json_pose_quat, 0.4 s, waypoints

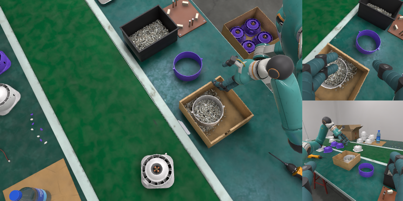R 353 -95 352, 13 99 -10, 99 -14 -1, 126, tips 0 -75 146, 12 74 147, -12 74 147. L 365 391 241, 60 -18 -78, -23 -97 5, 61, tips 0 45 146, 12 -34 147, -12 -34 147. Camera 446 873 1146, 15 -34 -93, -97 -23 -7
{"right": {"position": [0.353, -0.095, 0.352], "rotation": [0.444, -0.563, -0.484, -0.502], "gripper": 0.126, "thumb": [0.000, -0.075, 0.146], "index": [0.012, 0.074, 0.147], "middle": [-0.012, 0.074, 0.147]}, "left": {"position": [0.365, 0.391, 0.241], "rotation": [0.060, 0.938, -0.101, 0.326], "gripper": 0.061, "thumb": [0.000, 0.045, 0.146], "index": [0.012, -0.034, 0.147], "middle": [-0.012, -0.034, 0.147]}}

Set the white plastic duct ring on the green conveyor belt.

{"left": {"position": [0.365, 0.405, 0.156], "rotation": [0.019, 0.976, -0.065, 0.206], "gripper": 0.036, "thumb": [0.000, 0.027, 0.146], "index": [0.012, -0.024, 0.147], "middle": [-0.012, -0.024, 0.147]}}
